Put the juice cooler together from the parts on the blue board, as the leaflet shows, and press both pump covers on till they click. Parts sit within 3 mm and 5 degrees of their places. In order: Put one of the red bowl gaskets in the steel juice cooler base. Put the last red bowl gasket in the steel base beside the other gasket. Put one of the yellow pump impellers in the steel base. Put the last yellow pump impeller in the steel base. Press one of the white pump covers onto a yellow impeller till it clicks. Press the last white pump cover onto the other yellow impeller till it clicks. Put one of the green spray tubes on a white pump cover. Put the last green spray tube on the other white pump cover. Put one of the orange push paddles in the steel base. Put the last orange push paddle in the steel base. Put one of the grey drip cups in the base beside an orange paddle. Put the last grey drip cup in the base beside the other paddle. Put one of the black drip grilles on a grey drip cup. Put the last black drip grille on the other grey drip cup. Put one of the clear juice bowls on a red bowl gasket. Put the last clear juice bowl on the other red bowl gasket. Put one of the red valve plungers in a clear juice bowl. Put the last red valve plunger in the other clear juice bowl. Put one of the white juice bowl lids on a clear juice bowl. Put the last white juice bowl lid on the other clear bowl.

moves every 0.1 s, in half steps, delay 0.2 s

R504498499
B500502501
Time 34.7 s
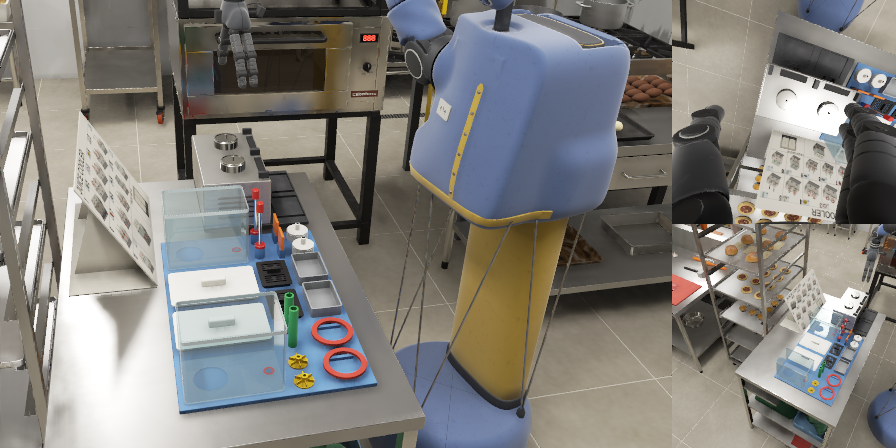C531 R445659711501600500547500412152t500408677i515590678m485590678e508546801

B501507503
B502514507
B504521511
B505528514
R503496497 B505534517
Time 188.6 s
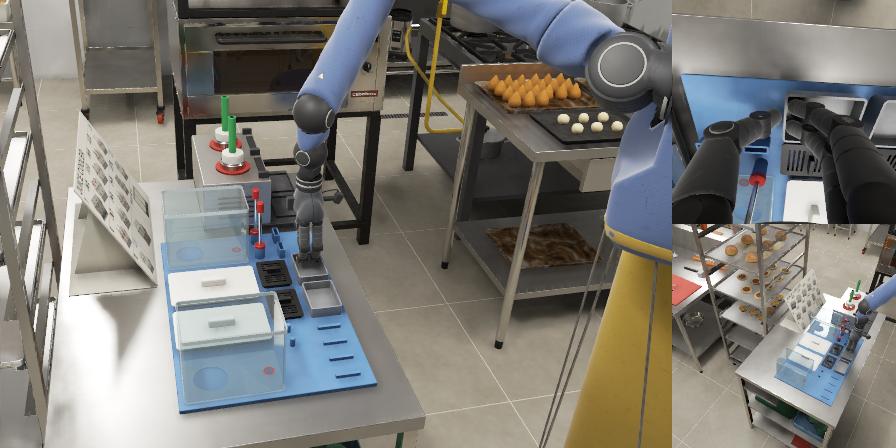C531 R497740621500600500526500403003t500487676i515513678m485511679e544570676

Rt500501500i500499500m500498499
Rt500508496i500494497m500492497
Rt500517491i500487493m500486493
Rt500523487i500483491m500481490
R503492500t500522488m500482491
R503476500
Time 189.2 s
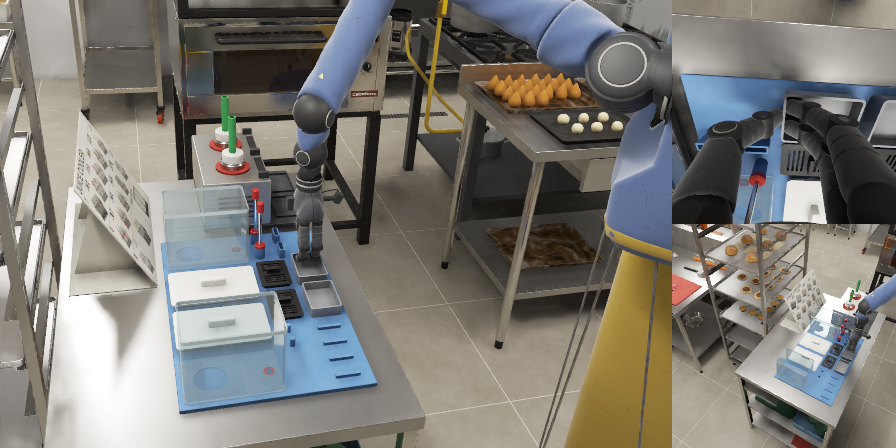C531 R497740621500600500526500403000t500489676i515509677m485509678e544570676

R503458503
R503448509
R498450518
R493456547499500499500
R488464576496500499500
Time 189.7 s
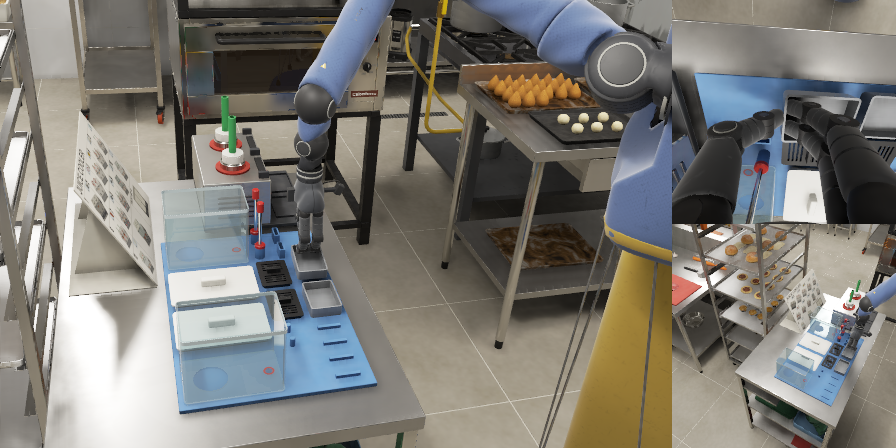C531 R497731622499600500526500403000t500490675i515510677m485509678e548563678

R488468596
R491472605496500499500e537474523
R495476609496500499500e535478521
R499480607496500499500
R496484607496500499500
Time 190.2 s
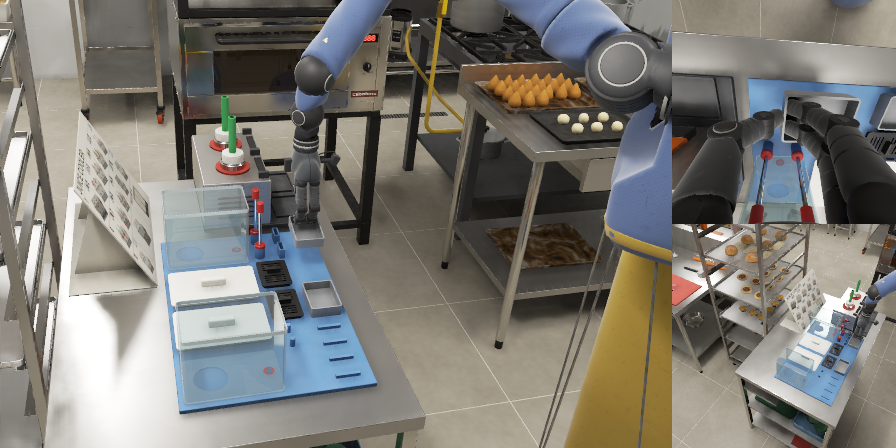C531 R494723645501600497526497403000t500490675i515510677m485509678e559553683

R492490606494500500500
R479498605494500500500
R467506600496500499500
R457514593
R451518587497500500500
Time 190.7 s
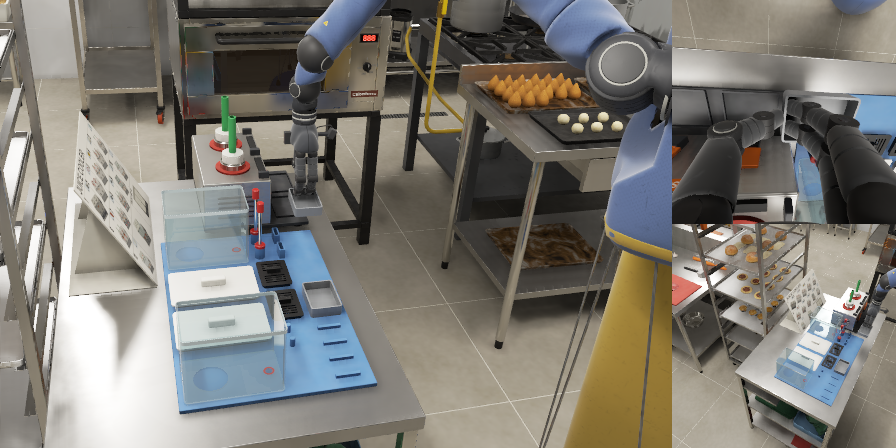C531 R490721674502600492526492404000t500490675i515510677m485509678e563551686

R457522568
R469526548
R484528524
R497528506
R503516497
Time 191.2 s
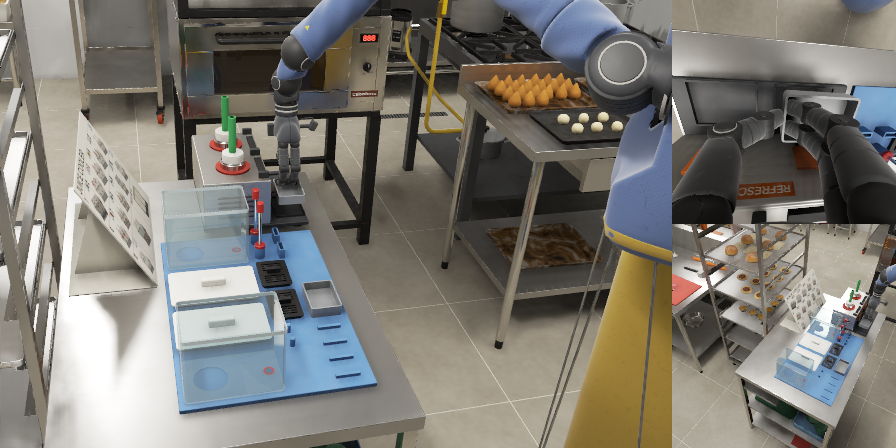C531 R480728693503599490526489404000t500490675i515510677m485509678e557561686

hold
hold
hold
R501498499
hold
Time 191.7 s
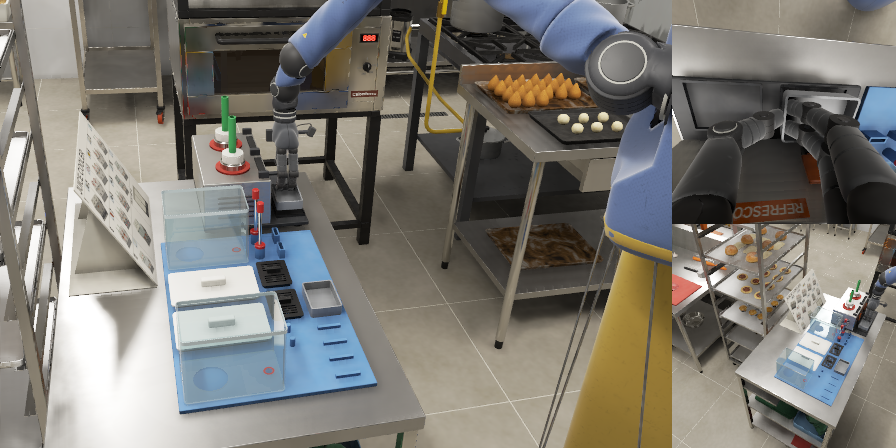C531 R479732693502600490526490404000t500490675i515510677m485509678e556562686

R501498496
R501498496499500499500
hold
hold
R503496500
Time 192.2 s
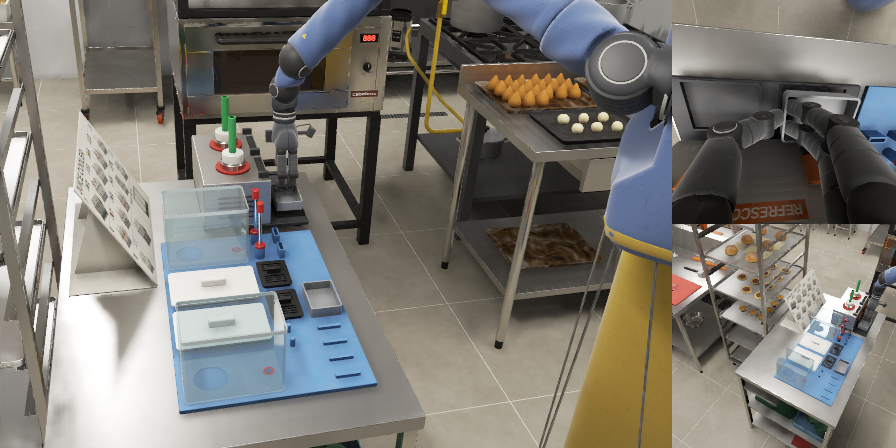C531 R479732693503599490526489404000t500490675i515510677m485509678e556563685

R503498500499500501500
R503500500497496503500
R501502499496494501500
R501506499
R501508499500500500500
R501506499
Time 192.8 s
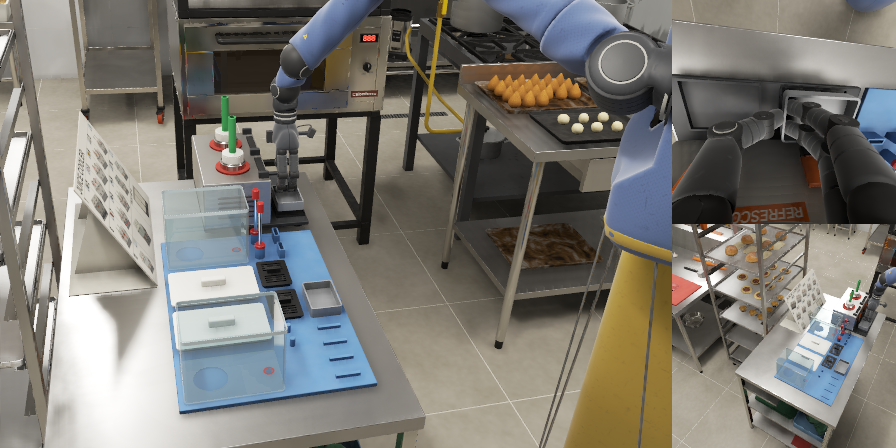C531 R479733693502599488528488405000t500490675i515510677m485509678e556564686

R501504499
R503504500
R504502499
R503502497
R501502499
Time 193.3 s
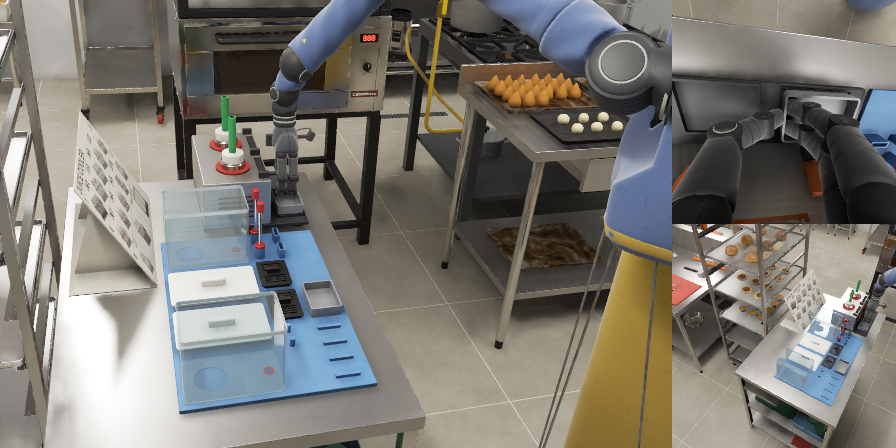C531 R479735693502599488528488405000t500490675i515510677m485509678e555565686

R501504499
R501504499
hold
R501496499
hold
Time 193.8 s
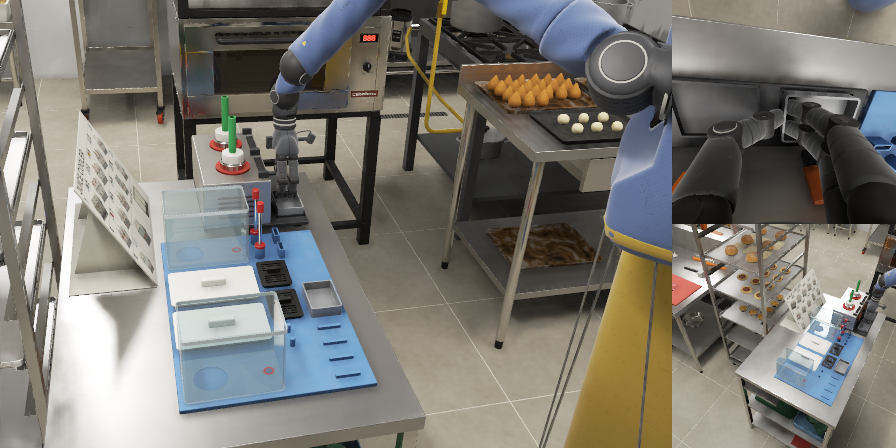C531 R479737693502599488528488405000t500490675i515510677m485509678e555566686

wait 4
Rt500519491i500484493m500483493
Rt500509496i500493497m500492497
Rt500499500i500501500m500500499
Rt500498500i500502500m500502500
Rt500497500i500503500m500503500
Rt500497500i500503500m500503500
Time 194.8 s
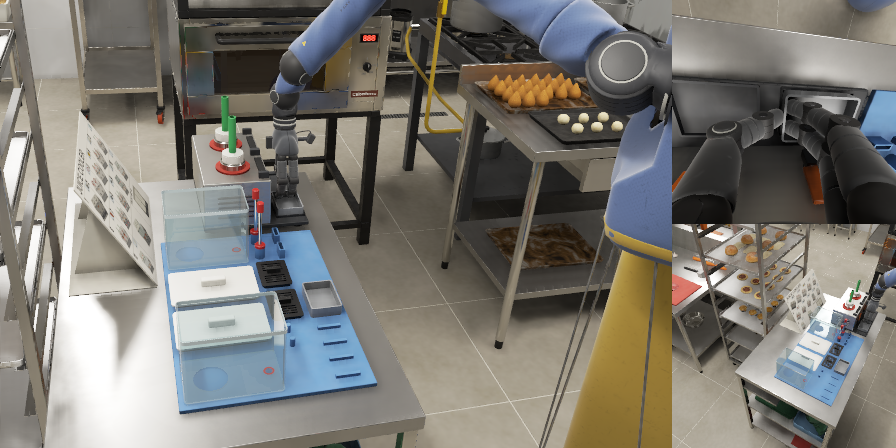C531 R479737693502599488528488405001t500488676i515512678m485511678e555566686

Rt500490500i500509500m500510500
Rt500492500
Rt500494501
hold
hold
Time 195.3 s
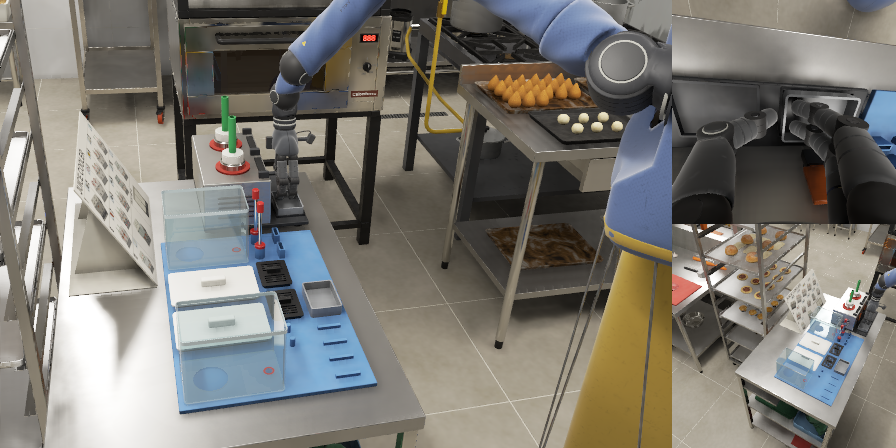C531 R479737693502599488528488405019t500478676i515520678m485520678e555566686

R501482499
R501462499
R506452489
R511452475503500500500
R517454446
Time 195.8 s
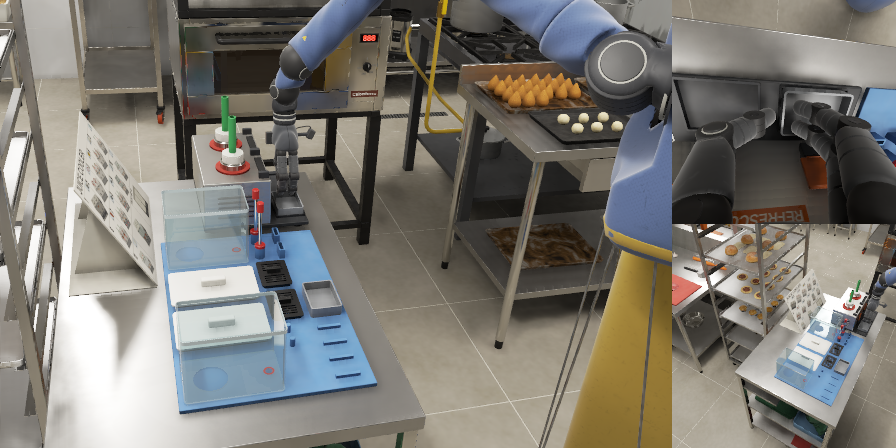C531 R480731692502599488528488405021t500477677i515521678m485521678e557562686

R523456421503500500500
R526460404504502501500
R528464397
R528472394503500500500
R528480394504500499500
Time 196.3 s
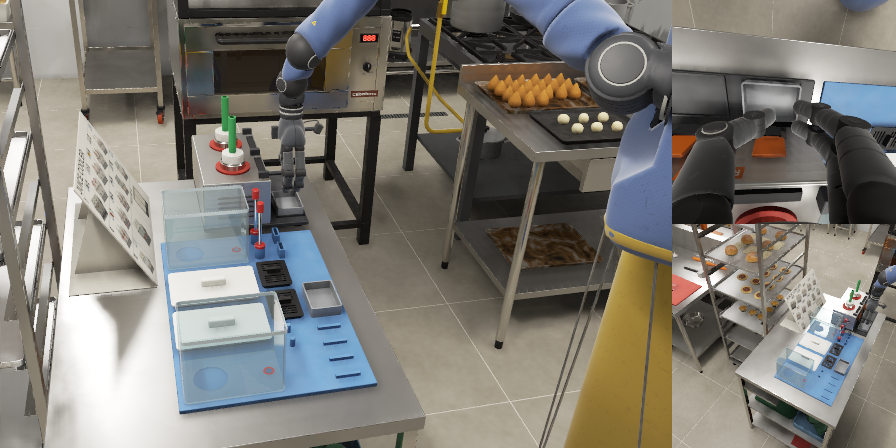C531 R485720671501600492527492404021t500477677i515521678m485521678e562551684

R528490391504502499500
R528500391503502500500
R529506390503500500500
R529510393503500500500
R529512393503500500500
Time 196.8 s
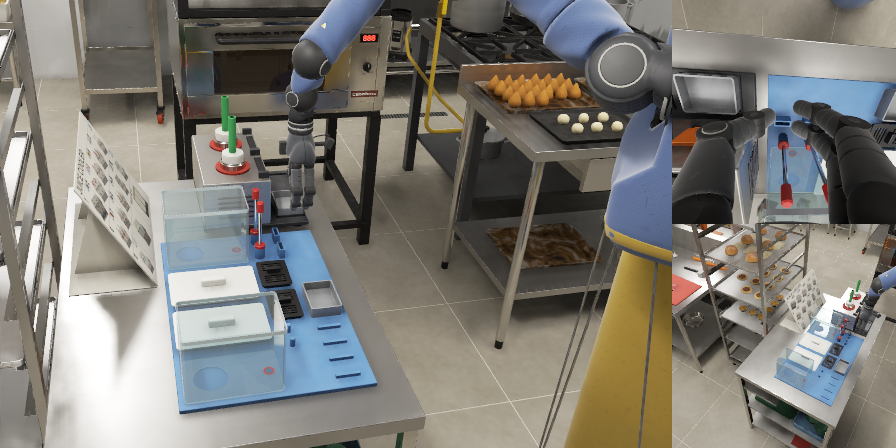C531 R492718642500600496527496404021t500477677i515521678m485521678e558550681

R529512393503500500500e461546486
R532514393e459554487
R532514393501500501500
R530514394
R532516396503500500500
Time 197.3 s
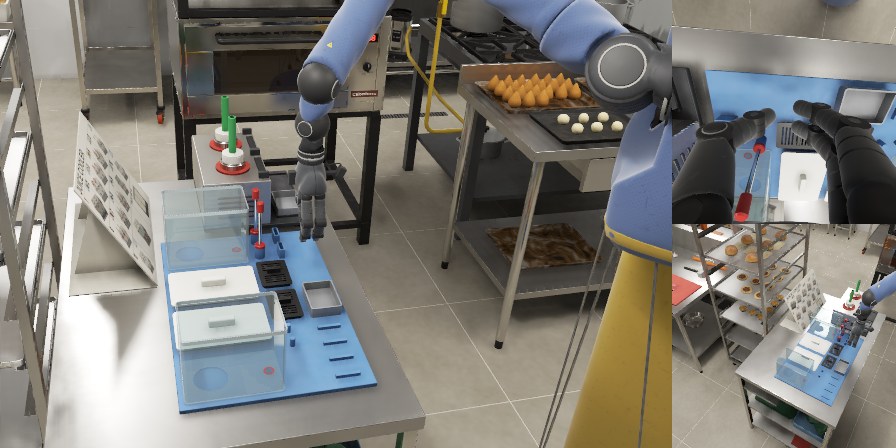C531 R498723613500600499526499404021t500477677i515521678m485521678e549561677

R529520410
R522524431
R513526459500502500500
R509530486
R504520499
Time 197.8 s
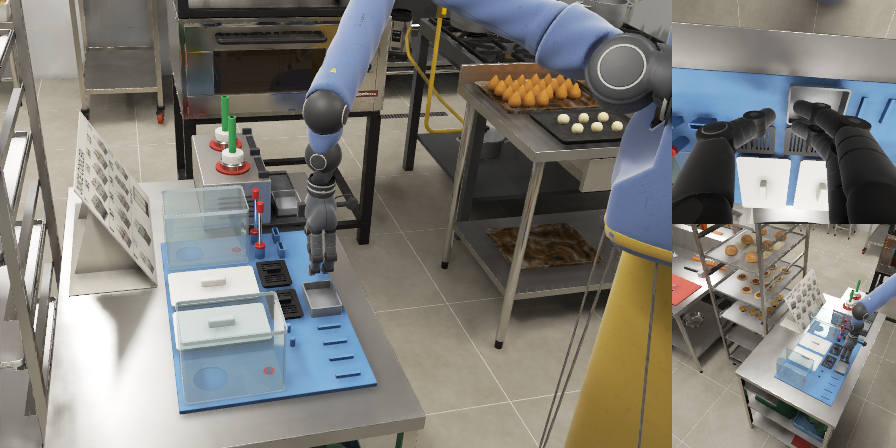C531 R504729592500600500526500403021t500478677i515521678m485521678e538576671

R503506500
hold
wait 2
R503498503
R503502503t500501499m500499499
R503514503501500501500t500505499i500498500m500496499
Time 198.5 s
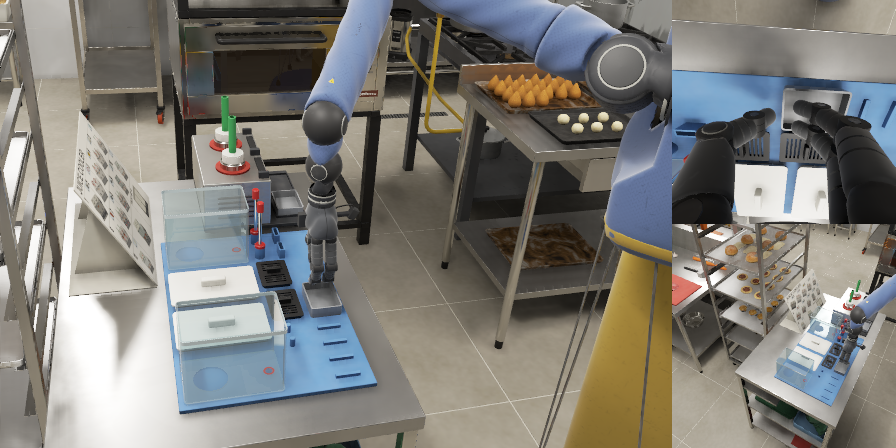C531 R504732591500600500526500403021t500478677i515521678m485521678e537578670

R501526501t500501500i500501500m500499500
R501530501t500504499i500497499m500497499
R503524500t500499500i500499500m500500501
hold
R503498500t500498501i500500501
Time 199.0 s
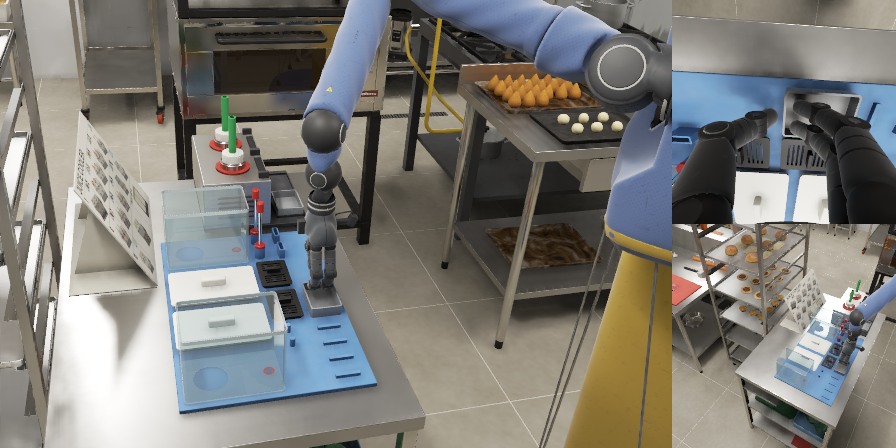C531 R504739592500600501526501403016t500481676i515520677m485519677e535582668

hold
Rt500504500i500496500m500494499
Rt500505500i500495500m500494500
Rt500505500i500495500m500494500
Rt500504500i500495500m500495500
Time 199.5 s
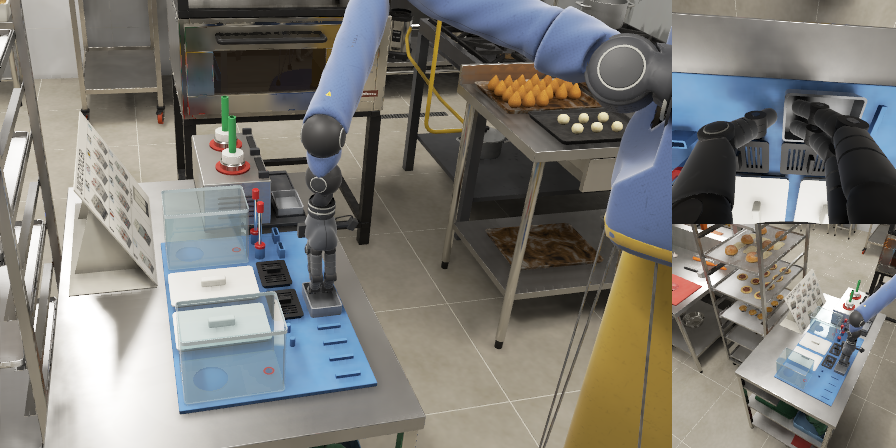C531 R504739592499600501526501403013t500482676i515518678m485516678e535582668

Rt500505500i500495500m500494500
Rt500505500i500495500m500494500
Rt500505500i500495500m500499500
Rt500502499i500499499m500497499
Rt500510495i500492496m500490496
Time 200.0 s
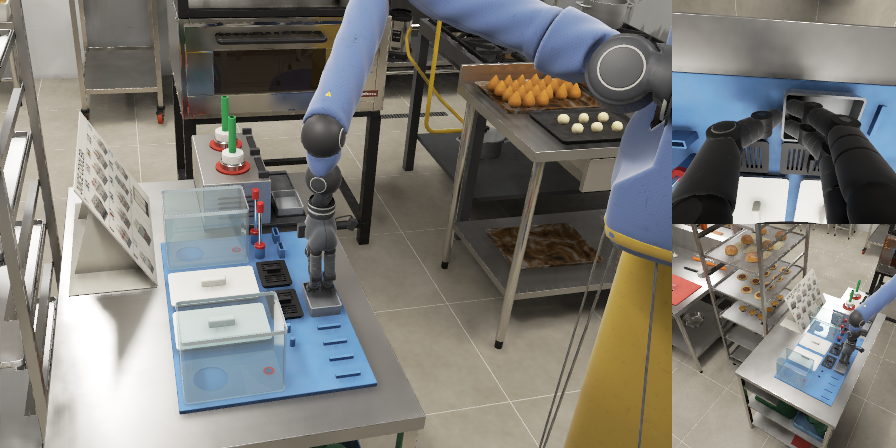C531 R504739592499600501526501403000t500488677i515511678m485510679e535582668

Rt500519490i500485493m500483492
Rt500523487i500482491m500481490
Rt500522488i500483492
Rt500522488i500483492m500481491
hold
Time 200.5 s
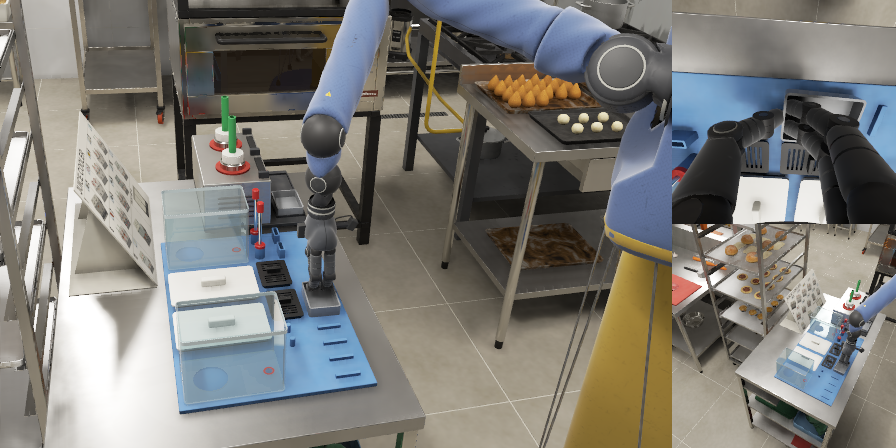C531 R504739592499600501526501403000t500489676i515509677m485508678e535582668

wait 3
R504496501
hold
R503496503
hold
hold
R503476500
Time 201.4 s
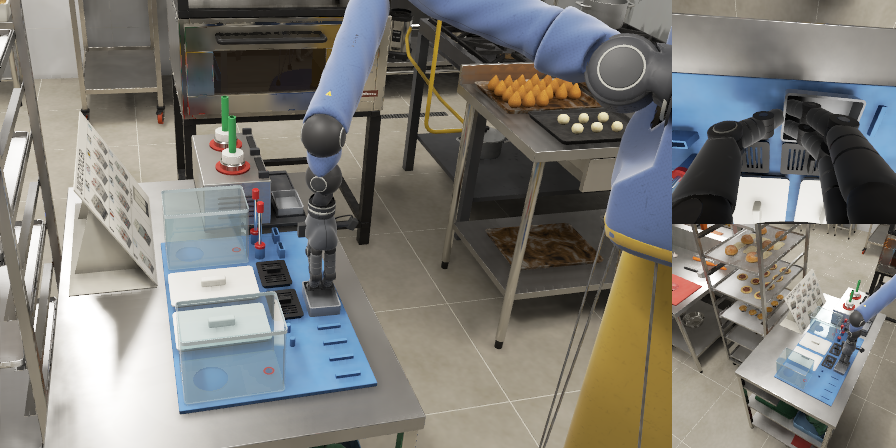C531 R504739592499600501526501403000t500489676i515509677m485508678e535582668

R503452503
R501436510
R498436524
R488442556499500499500
R481454586496500499500
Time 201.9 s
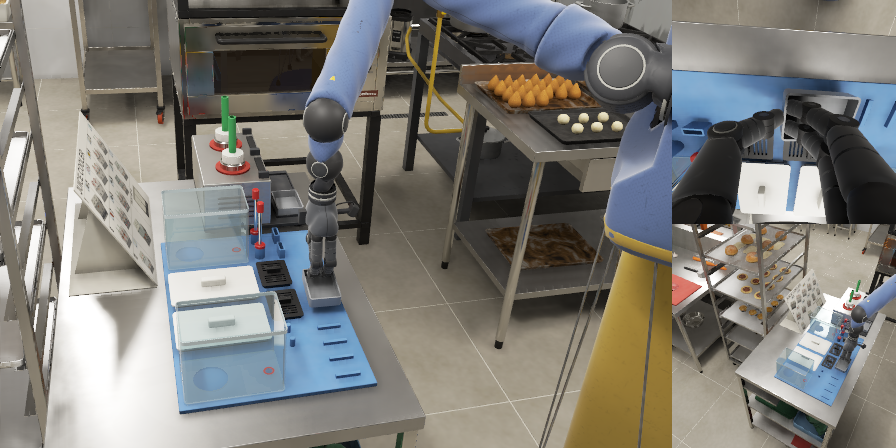C531 R503728595499600501526501403000t500490676i515510677m485508678e539573671

R477466604e551440531
R475474609
R478480609499500499500
R478484609497500500500
R481486609497500500500
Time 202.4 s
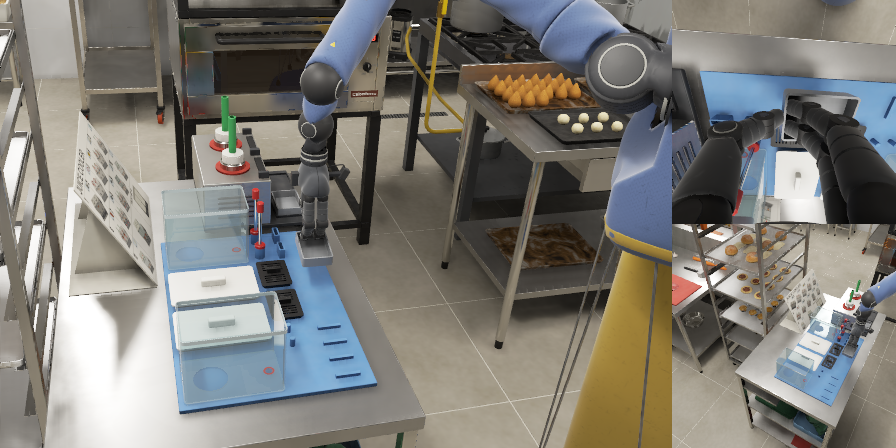C531 R497720621500600499526499403000t500490676i515510677m485508678e553556678

R484486612
R487486609499500499500
R489484609497500500500
R489484612
R491486610
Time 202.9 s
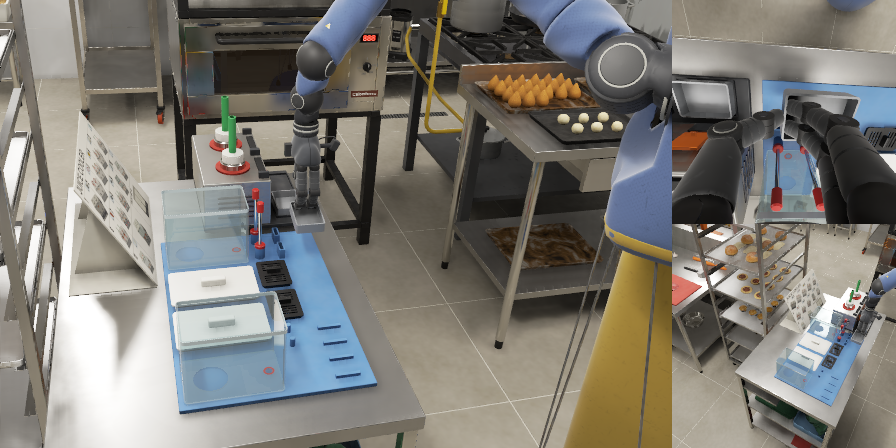C531 R493717651501600496526496403000t500490676i515510677m485508678e562547682

R491488610500500500500
R489488612497500500500
R487492609
R482496607e493528513
R475502606499500499500
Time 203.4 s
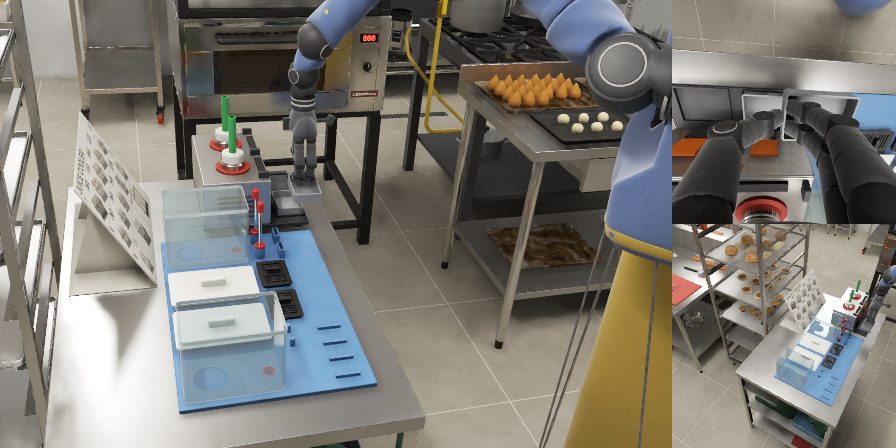C531 R490715681501600494526494404000t500490676i515510677m485508678e567545685

R471508604
R463514602499500501500
R454518596499500501500
R451526590499500499500
R450532583
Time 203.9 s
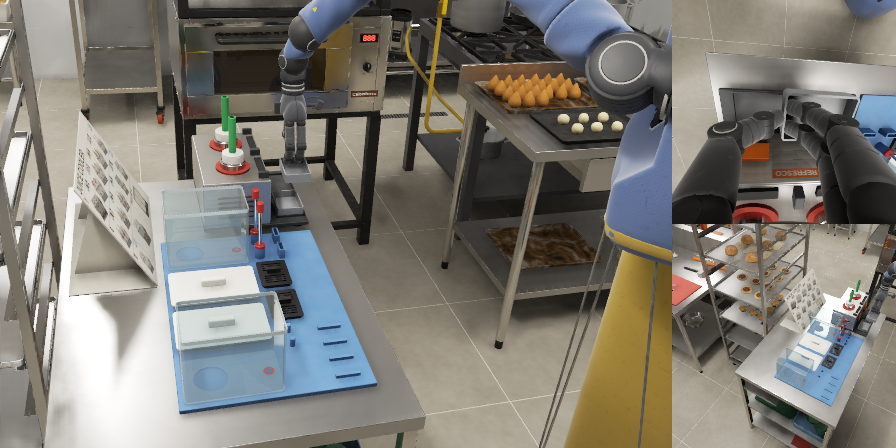C531 R481718710502600491526491404000t500490676i515510677m485508678e563555688

R454538565
R466538545500500503500
R484536521
R497530506
R503518497
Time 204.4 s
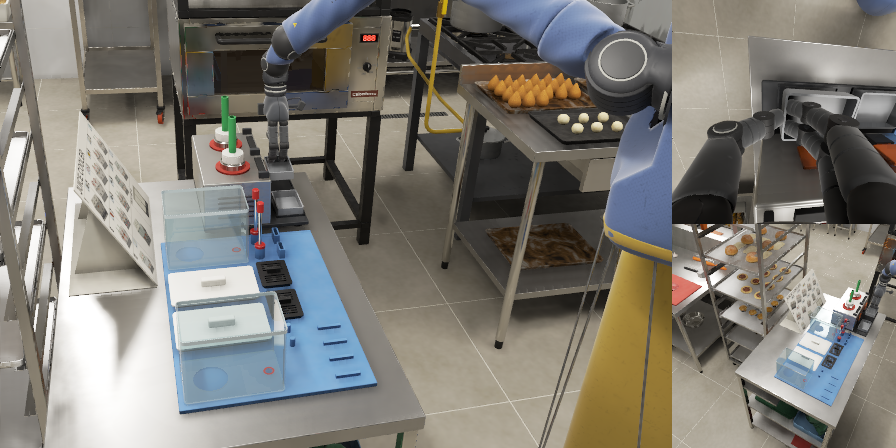C531 R471729727503599489526489404000t500490676i515510677m485508678e553573687

hold
hold
hold
hold
hold
R501496496
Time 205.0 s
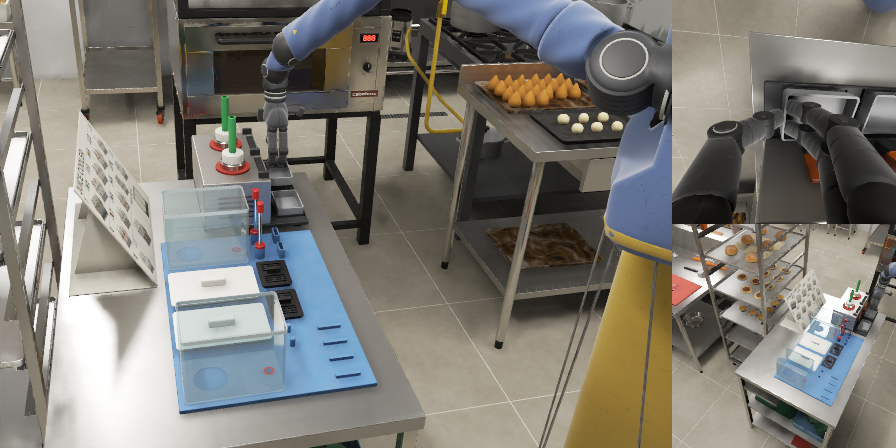C531 R471732727502599490526490404000t500490676i515510677m485508678e553575687

hold
hold
R503496497499500499500
hold
R501498499
R501500496499498501500
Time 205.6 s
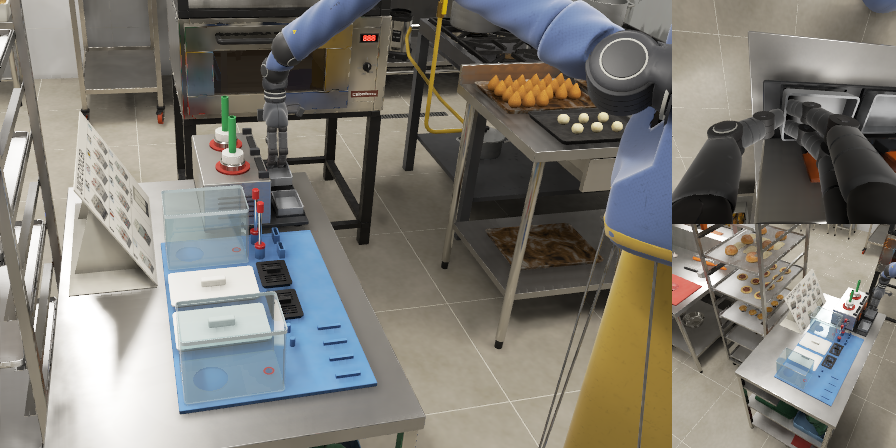C531 R471731726503599489526489404000t500490676i515510677m485508678e553575687

R501500493496496501500
R503502494493496501500t500521489m500480490
R503506497
R501508499
R501508499
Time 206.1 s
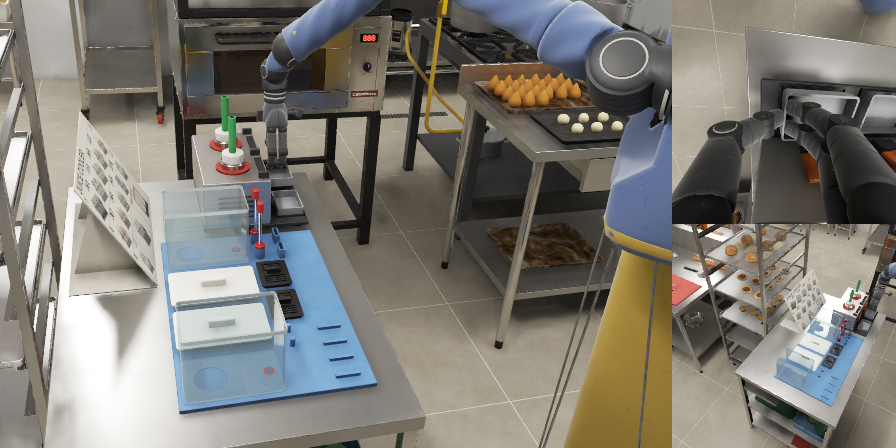C531 R471733725502599486528486405000t500490676i515510677m485508678e553577688

R504504499
R504502499
R503500500
R501502499
R501502499
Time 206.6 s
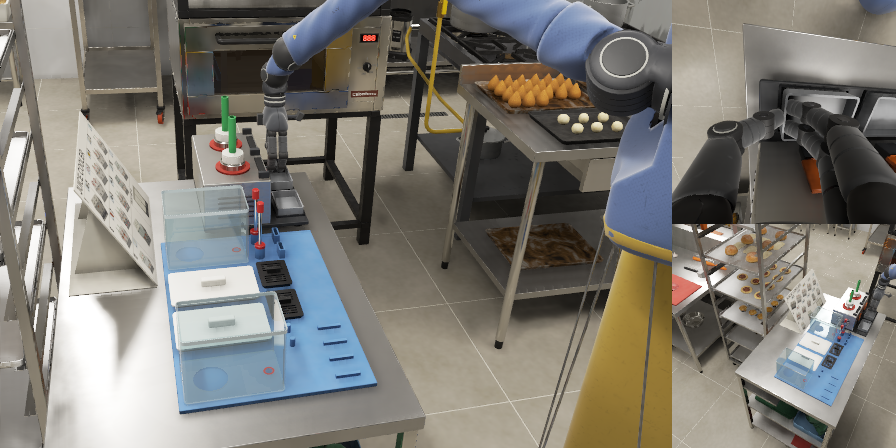C531 R470735725502599486528486405000t500490676i515510677m485508678e552578688

R503504497
R503504497
hold
R503496497
hold
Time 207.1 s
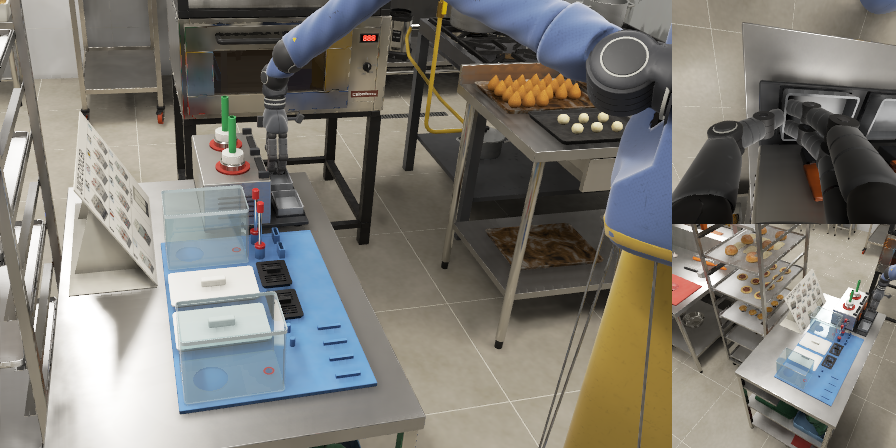C531 R470737725502599486528486405000t500490676i515510677m485508678e552580688

R501496499
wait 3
Rt500520490m500481490
Rt500510496i500492497m500490496
Rt500499500i500500501m500500501
Rt500498500i500502500m500502500
Rt500498499i500503499m500503499
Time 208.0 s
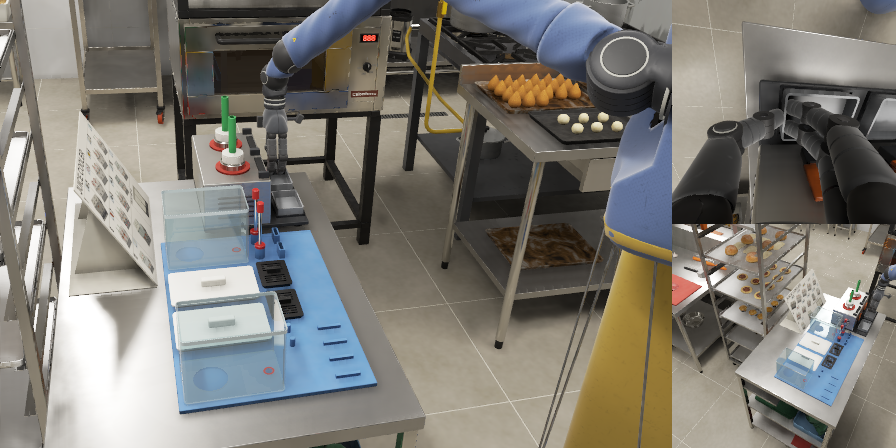C531 R470737725502599486528486405000t500489676i515510678m485509678e552580688

Rt500497499i500504499m500503499
Rt500491500i500508500m500510500
Rt500491501i500508501m500510500
hold
Ri500503500
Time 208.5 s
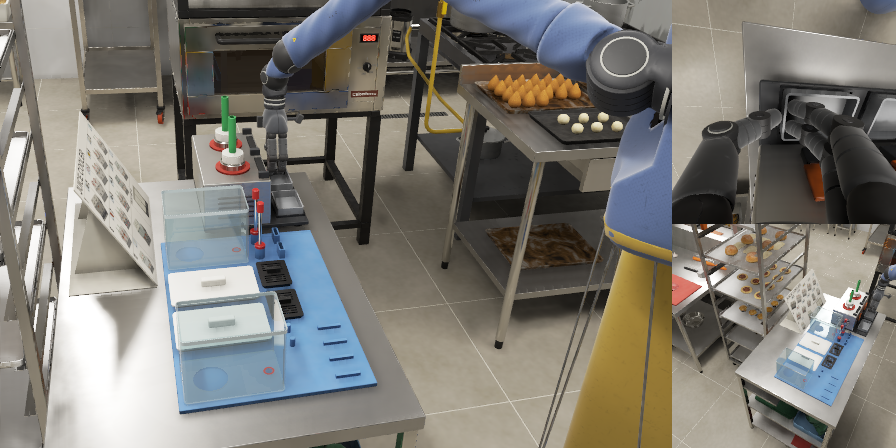C531 R470737725502599486528486405013t500481676i515517678m485516678e552580688

hold
R503484497
R503464497
R506448492503500500500
R511442477
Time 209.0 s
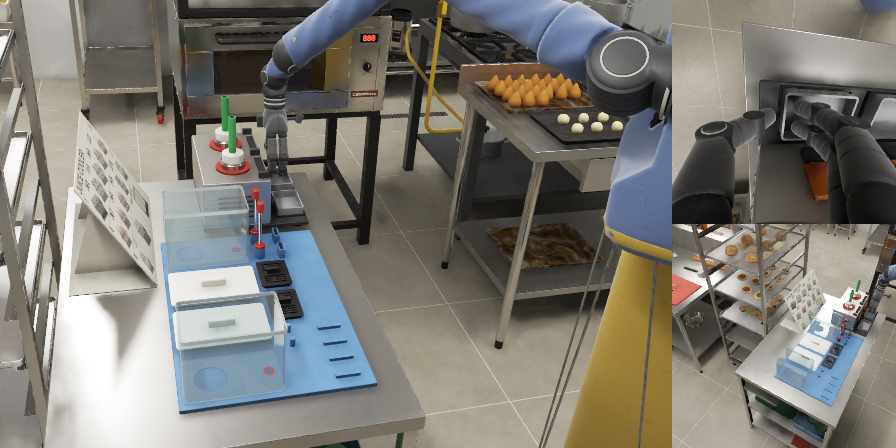C531 R470735725502599486528486405021t500478676i515521678m485521678e553577688

R516442451503500500500
R523446427504502501500
R532456410
R535464404503500500500
R539474403
